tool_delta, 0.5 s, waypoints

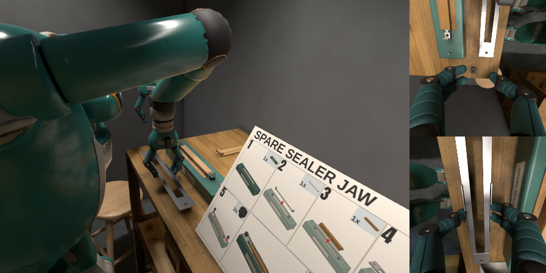R -107 442 677, 1 100 0, 87 -1 49, 41, tips 0 -29 145, 12 30 146, -12 30 146. L -170 330 847, 0 100 1, -87 1 -48, 40, tips 0 29 146, 12 -28 147, -12 -28 147. Base. Camera 486, 2 42 91, 100 -5 0

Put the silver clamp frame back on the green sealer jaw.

R501553422500500500485t500536483i500470489m500470489 L500500500t500500500i500500500m500500500 B500500500
